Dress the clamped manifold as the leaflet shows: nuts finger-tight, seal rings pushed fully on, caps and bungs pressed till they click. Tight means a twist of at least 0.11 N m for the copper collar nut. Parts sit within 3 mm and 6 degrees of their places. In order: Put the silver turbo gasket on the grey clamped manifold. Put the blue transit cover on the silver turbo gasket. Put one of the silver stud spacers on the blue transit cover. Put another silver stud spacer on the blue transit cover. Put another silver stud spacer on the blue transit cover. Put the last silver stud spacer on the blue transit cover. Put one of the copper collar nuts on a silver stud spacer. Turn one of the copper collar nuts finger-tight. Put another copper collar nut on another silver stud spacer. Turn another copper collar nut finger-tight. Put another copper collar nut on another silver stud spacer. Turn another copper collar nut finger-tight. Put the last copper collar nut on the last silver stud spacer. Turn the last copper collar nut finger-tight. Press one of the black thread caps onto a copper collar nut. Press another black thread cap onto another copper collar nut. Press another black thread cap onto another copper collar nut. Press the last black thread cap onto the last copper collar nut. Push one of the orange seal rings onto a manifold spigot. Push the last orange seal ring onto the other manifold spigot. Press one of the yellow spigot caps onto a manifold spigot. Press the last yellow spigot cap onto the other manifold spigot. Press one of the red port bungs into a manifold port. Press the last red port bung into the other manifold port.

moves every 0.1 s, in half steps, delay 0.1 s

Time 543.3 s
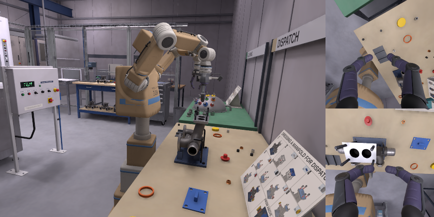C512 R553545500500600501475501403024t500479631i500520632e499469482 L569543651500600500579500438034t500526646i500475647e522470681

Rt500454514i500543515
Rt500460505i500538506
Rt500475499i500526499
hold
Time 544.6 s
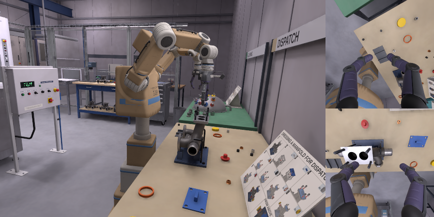C512 R554543493500600501466501406097t500442646i500555646e499469481 L569543651500600500579500438034t500526646i500475647e522470681

R508568424499540498500t500507500i500488500
R504570427499544498500t500508500i500488500
R500572428499548498500t500508500i500488500
R497576427497550500500t500508500i500488500
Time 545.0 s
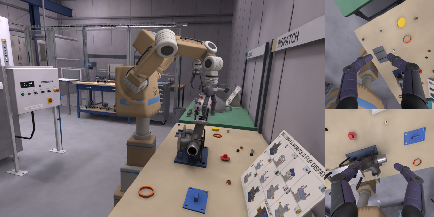C512 R557558477500600502440501420075t500450646i500541647e502478472 L569543651500600500579500438034t500526646i500475647e522470681

R496576429497552500500t500508500i500488500
R494574430499554498500t500508500i500488500e508562462
R491574430499554498500t500511500i500495500e505570462
R486576426499554498500t500512500i500495500e503568466
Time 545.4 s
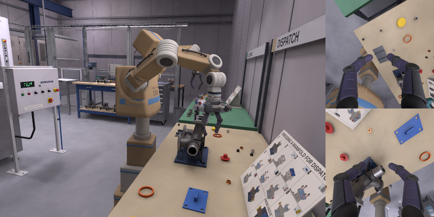C512 R557574461500600501414500448051t500460646i500527647e503490463 L569543651500600500579500438034t500526646i500475647e522470681

R484574427499554498500t500512500i500497500e502568470
R480570428499552498500t500502500i500498500e498560476
R474570428497550500500t500504499i500492498e499562480
R469566430497546500500t500505500i500499500e495562481
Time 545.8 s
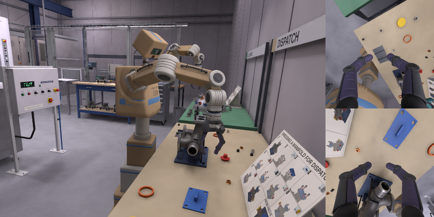C512 R553591445500600501401500487034t500472646i500523647e503505456 L569542651500600500579500438034t500526646i500475647e522470681

R463564430497542500500t500506499i500494499e489556480
R458552436497536497500t500510497i500489496e483546483
R454542444499528498500t500501500i500503501
R457530457499520498500
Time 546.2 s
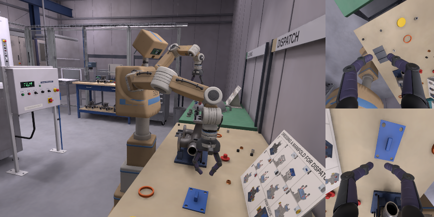C512 R546606430500600500402500518022t500478645i500516645e500516452 L569542651500600500579500438034t500526646i500475647e522469681

R463522471499514498500t500497502
R475514485499510498500
R485508494i500501500e494514499
R492502499498502501500e504512502
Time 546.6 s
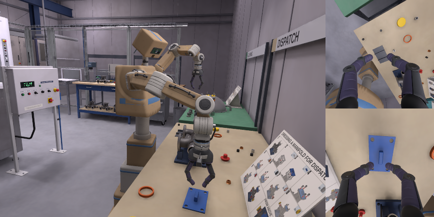C512 R539612422501600500405500530028t500477646i500522647e496520449 L569542651500600500579500438034t500526646i500475647e522469681

Re507506505
hold
hold
hold
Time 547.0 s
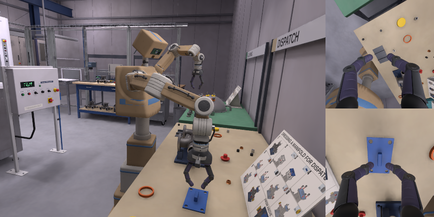C512 R538612421500600500405500531028t500477646i500522647e495522449 L569542651500600500579500438034t500526646i500475647e522470681

hold
R499496506
R499496508
R498494507
hold
R497496503
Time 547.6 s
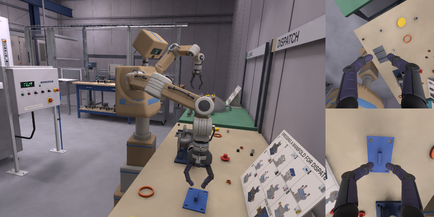C512 R538612422500600500405500531028t500477646i500522647e495521449 L569542651500600500579500438034t500526646i500475647e522470681

hold
R497498503
R498506504
R498516504
R498530504
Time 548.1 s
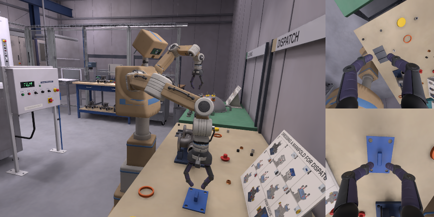C512 R538614422500600500405500531028t500477646i500522647e495522449 L569542651500600500579500438034t500526646i500475647e522470681

R497540505
R498540504
R498532504t500505500i500495500
R498522504
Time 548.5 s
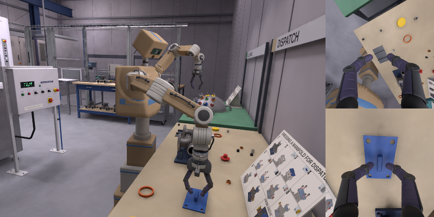C512 R538622423500600500405500531027t500477646i500522647e497527450 L569542651500600500579500438034t500526646i500475647e522470681

R497510503t500506500i500495500
Rt500505500i500495500
Rt500505500i500495500
Rt500505500i500495500
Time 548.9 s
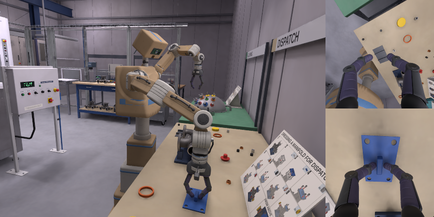C512 R538625423500600500405500531014t500485646i500516647e498529451 L569542651500600500579500438034t500526646i500475647e522470681

Rt500506500i500495500
Rt500507497i500490496
Rt500516491i500476487
Rt500512494i500481491
Rt500502500i500496499
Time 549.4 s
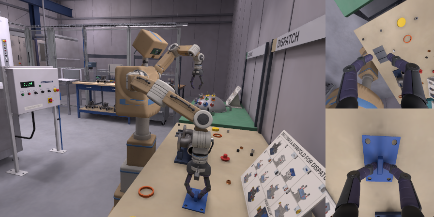C512 R538625423500600500405500531009t500488646i500513647e498529451 L569542651500600500579500438034t500526646i500475647e522470681

R498496504t500498501i500503501
Rt500496501i500505501
Rt500492500i500508500
Rt500489499i500510499
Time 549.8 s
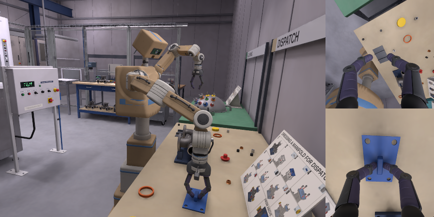C512 R538625423500600500405500531013t500485647i500515647e498529451 L569542651500600500579500438034t500526646i500475647e522470681

Rt500493499i500506499
Rt500498500i500502500
Rt500501500
Ri500499500
R497492503
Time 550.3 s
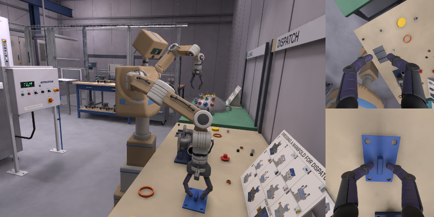C512 R538625423500600500405500531029t500477646i500523647e498529451 L569542651500600500579500438034t500526646i500475647e522470681

R497484503
R497472503
R498458504
R498452504
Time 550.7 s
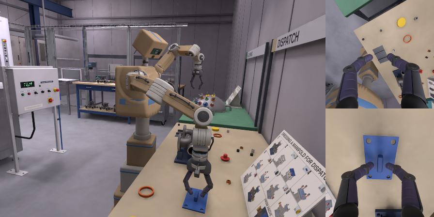C512 R538621423500600500405500531028t500477646i500522647e497527450 L569542651500600500579500438034t500526646i500475647e522470681

R497454503
R497462503
R497474503
R498484504
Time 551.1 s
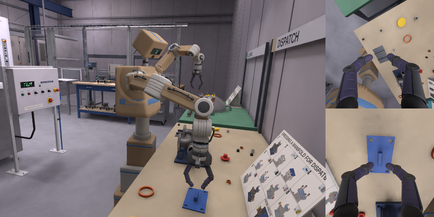C512 R538613423500600500405500531028t500477646i500522647e495522449 L569542651500600500579500438034t500526646i500475647e522470681

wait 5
R497496503
hold
hold
R497504503
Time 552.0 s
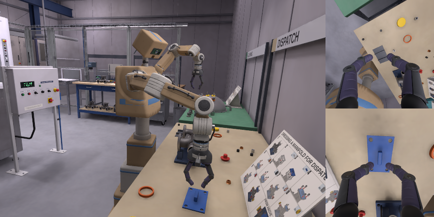C512 R538612423500600500405500531028t500477646i500522647e495521449 L569542651500600500579500438034t500526646i500475647e522470681

R497514503
R497528503
R497538503502502499500
R497540503
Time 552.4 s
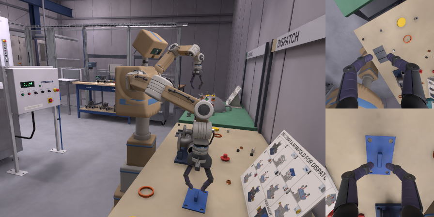C512 R538617423500600500405500531028t500477646i500522647e496524449 L569542651500600500579500438034t500526646i500475647e522470681

R497536503t500505500i500495500
R498524504
R497512503t500505500i500495500
Rt500505500i500495500
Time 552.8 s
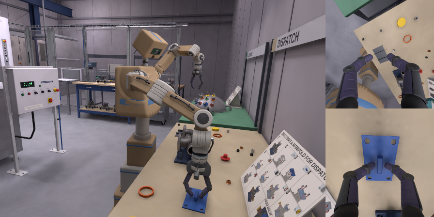C512 R538625423500600501405500532020t500482646i500518647e498528450 L569542651500600500579500438034t500526646i500475647e522470681

Rt500505500i500495500
Rt500505500i500495500
Rt500506500i500495500
Rt500505498i500493497
Rt500515492i500478489
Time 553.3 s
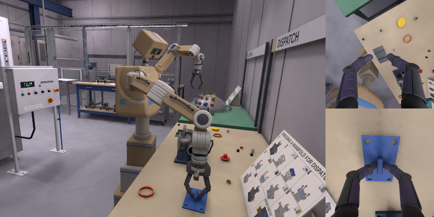C512 R538625423500600501405500532011t500487647i500514647e498529450 L569542651500600500579500438034t500526646i500475647e522470681

Rt500514493
Rt500504499i500493498
Rt500498501i500502501
Rt500496501i500505501
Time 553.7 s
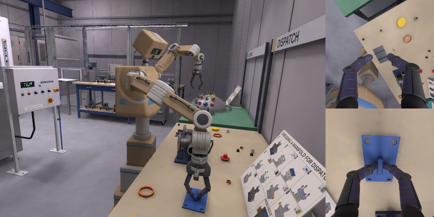C512 R538625423500600501405500532009t500487646i500513647e498529450 L569542651500600500579500438034t500526646i500475647e522470681

Rt500494500i500506500
Rt500489500i500510500
Rt500492499i500506499
Rt500496500
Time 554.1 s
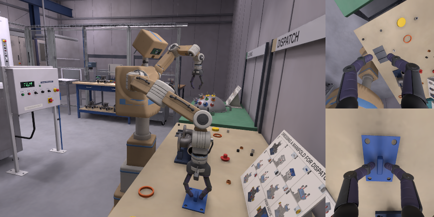C512 R538625423500600501405500532026t500478647i500521647e498529450 L569542651500600500579500438034t500526646i500475647e522470681

hold
Rt500501500
hold
Ri500499500
hold
R497486503
R497474503
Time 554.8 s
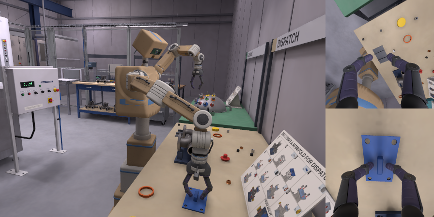C512 R538625423500600501405500532028t500477646i500522646e498529450 L569542651500600500579500438034t500526646i500475647e522470681

R498460504
R498452504
R498454504
R497460503
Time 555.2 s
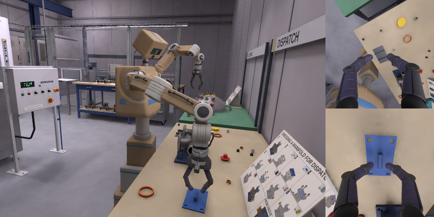C512 R538617423501600500405500532028t500477646i500522646e496525449 L569542651500600500579500438034t500526646i500475647e522470681

R497472503
R497482503
hold
hold
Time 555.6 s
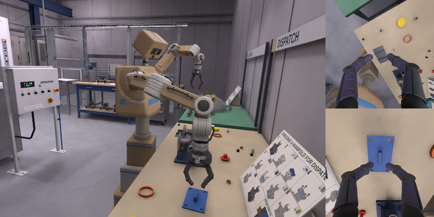C512 R538612423500600501405500532028t500477646i500522646e494522449 L569542651500600500579500438034t500526646i500475647e522470681

R498496504
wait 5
R497504503
R497514503
R495528504
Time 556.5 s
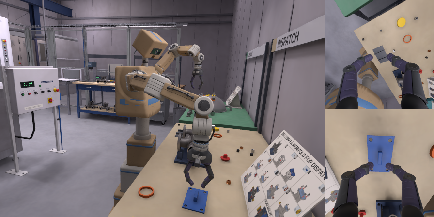C512 R538613423500600501405500532028t500477646i500522646e495522449 L569542651500600500579500438034t500526646i500475647e522470681

R498538504
R497540503497500500500
R497536503t500506500i500496501
R498524504
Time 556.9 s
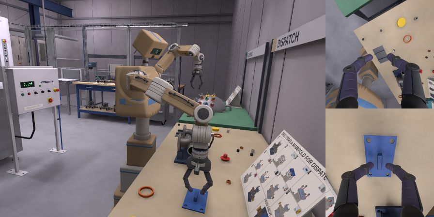C512 R538621423500600500405500532028t500477646i500522646e496526450 L569542651500600500579500438034t500526646i500475647e522470681

R498510504t500506500i500495500
R497502503t500506500i500494500
Rt500506500i500494500
Rt500506500i500494500
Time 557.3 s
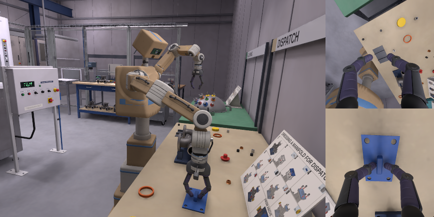C512 R538625423500600500405500532016t500484646i500517647e497529450 L569542651500600500579500438034t500526646i500475647e522470681

Rt500501500i500497500
Rt500510495i500485493
Rt500520489i500471484
Rt500518491i500473486
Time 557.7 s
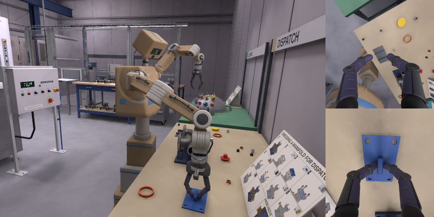C512 R538625423500600500405500532009t500488646i500513647e497529450 L569542651500600500579500438034t500526646i500475647e522470681

Rt500505498i500492497
Rt500497501i500503501
Rt500495501i500505501
Rt500494501i500506501
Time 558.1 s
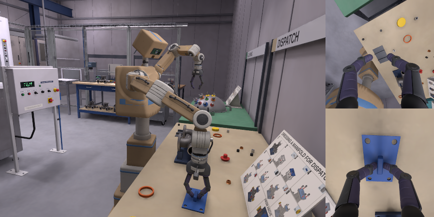C512 R538625423500600500405500532012t500486646i500515647e497529450 L569542651500600500579500438034t500526646i500475647e522470681

Rt500490500i500510500
Rt500493499i500506499
Rt500496499i500503499
hold
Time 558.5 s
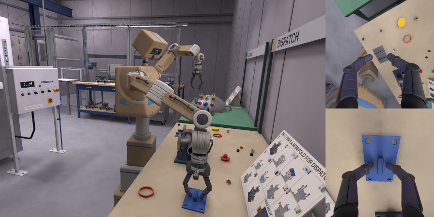C512 R538625423500600500405500532029t500477646i500523647e497529450 L569542651500600500579500438034t500526646i500475647e522470681

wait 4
R497486503
R497474503
R498460504
R498452504
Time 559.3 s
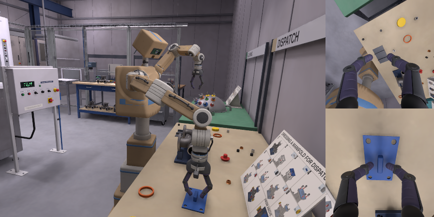C512 R538623423500600499405500532029t500477646i500523647e496527450 L569542651500600500579500438034t500526646i500475647e522470681

R497454505
R497462505
R498472504
R497482503
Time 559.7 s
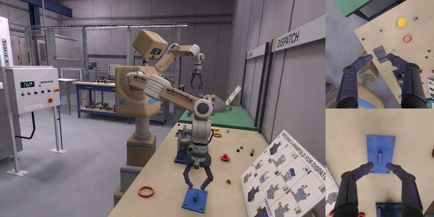C512 R538614423500600499405501532029t500477646i500523647e494523448 L569542651500600500579500438034t500526646i500475647e522470681

R497488503
hold
hold
hold
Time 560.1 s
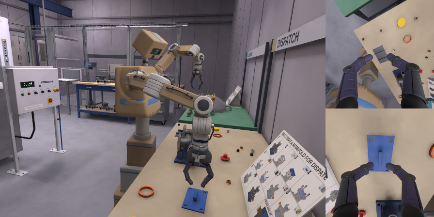C512 R538612423500600500405500532029t500477646i500523647e494522448 L569542651500600500579500438034t500526646i500475647e522470681

R497498503
R496498501
hold
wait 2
R497504503
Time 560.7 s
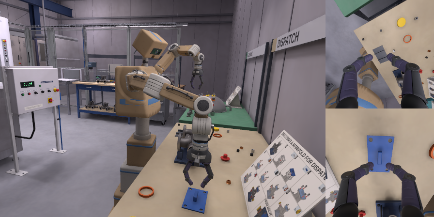C512 R538612423500600500405500532029t500477646i500523647e494522448 L569542651500600500579500438034t500526646i500475647e522470681

R497514503
R498530504
R498540504
R498540501
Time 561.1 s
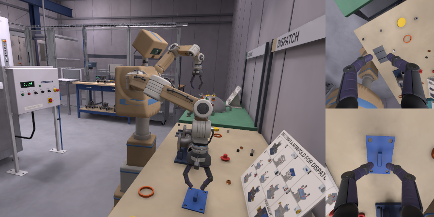C512 R538616423500600500405500532029t500477646i500523647e495524449 L569542651500600500579500438034t500526646i500475647e522470681

R498534501t500505500i500495500
R497522503
R498512504t500505500i500495500
Rt500505500i500494500
